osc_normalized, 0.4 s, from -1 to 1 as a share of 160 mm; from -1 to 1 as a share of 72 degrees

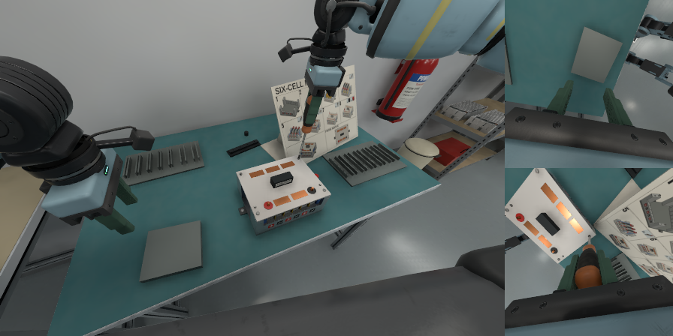R 562 -221 249, -1 2 -100, 97 -22 -1, 29. L 372 194 192, -1 0 -100, -98 -21 1, 52. Base. Head -9 47. Camera 186 -12 478, 67 -10 -73, -15 -99 0

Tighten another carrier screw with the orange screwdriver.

[-0.013, -0.004, 0.019, 0.005, 0.000, 0.572, 1.00, 0.000, 0.000, 0.000, 0.000, 0.000, 0.000, 0.05, 0.000, 0.000, 0.000, 0.000, 0.000]
